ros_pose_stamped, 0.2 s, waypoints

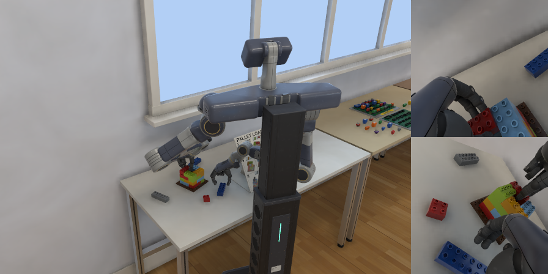R 297 99 833, 0 0 -100, 48 88 0, 52, tips 15 13 124, 23 80 125, 7 80 126, -10 41 66, -22 39 60. L 438 251 870, 4 -1 -100, -81 -58 -2, 25, tips 15 -27 124, 24 -67 125, 6 -68 125, -10 -42 56, -22 -42 51. Base. Camera -1215 609 1917, 86 -24 -46, -28 -96 -1
right_pose: {position: {x: 0.2970, y: 0.0986, z: 0.8330}, orientation: {x: 0.248, y: 0.969, z: 0.000, w: 0.000}}
right_gripper: {position: 0.0516}
right_thumb: {thumb_x: 0.0155, thumb_y: 0.0134, thumb_z: 0.1245}
right_index: {index_x: 0.0233, index_y: 0.0798, index_z: 0.1253}
right_middle: {middle_x: 0.0067, middle_y: 0.0802, middle_z: 0.1255}
right_ring: {ring_x: -0.0099, ring_y: 0.0407, ring_z: 0.0659}
right_little: {little_x: -0.0216, little_y: 0.0387, little_z: 0.0597}
left_pose: {position: {x: 0.4383, y: 0.2509, z: 0.8702}, orientation: {x: -0.888, y: 0.459, z: -0.019, w: 0.003}}
left_gripper: {position: 0.0254}
left_thumb: {thumb_x: 0.0153, thumb_y: -0.0272, thumb_z: 0.1240}
left_index: {index_x: 0.0239, index_y: -0.0675, index_z: 0.1251}
left_middle: {middle_x: 0.0056, middle_y: -0.0677, middle_z: 0.1249}
left_ring: {ring_x: -0.0101, ring_y: -0.0420, ring_z: 0.0561}
left_little: {little_x: -0.0220, little_y: -0.0416, little_z: 0.0508}
base: {forward: 0.0000, left: 0.0000, turn_left: 0.000}

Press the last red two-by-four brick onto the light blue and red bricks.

right_pose: {position: {x: 0.2971, y: 0.0984, z: 0.8330}, orientation: {x: 0.248, y: 0.969, z: 0.000, w: 0.000}}
right_gripper: {position: 0.0518}
right_thumb: {thumb_x: 0.0157, thumb_y: 0.0138, thumb_z: 0.1244}
right_index: {index_x: 0.0232, index_y: 0.0802, index_z: 0.1252}
right_ring: {ring_x: -0.0099, ring_y: 0.0407, ring_z: 0.0654}
right_little: {little_x: -0.0214, little_y: 0.0386, little_z: 0.0598}
left_pose: {position: {x: 0.4381, y: 0.2506, z: 0.8665}, orientation: {x: -0.889, y: 0.458, z: -0.019, w: 0.003}}
left_gripper: {position: 0.0108}
left_thumb: {thumb_x: 0.0191, thumb_y: -0.0585, thumb_z: 0.1111}
left_index: {index_x: 0.0217, index_y: -0.0498, index_z: 0.1192}
left_middle: {middle_x: 0.0056, middle_y: -0.0523, middle_z: 0.1188}
left_ring: {ring_x: -0.0106, ring_y: -0.0415, ring_z: 0.0568}
left_little: {little_x: -0.0217, little_y: -0.0416, little_z: 0.0507}
base: {forward: 0.0001, left: 0.0000, turn_left: 0.000}
